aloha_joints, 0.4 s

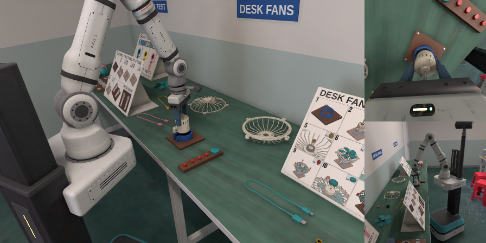R joints 27 24 132 -1 25 -120, 400 -172 99, -1 0 -100, -100 -7 1, 54. Torso joints 523. Base. Camera -437 -687 603, 75 46 -46, 47 -87 -11
[0.465, 0.412, 2.305, -0.009, 0.428, -2.094, 0.49, 0.523, 0.000, 0.000, 0.000]

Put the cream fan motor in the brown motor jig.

[0.467, 0.431, 2.292, 0.000, 0.418, -2.082, 0.38, 0.523, 0.000, 0.000, 0.000]
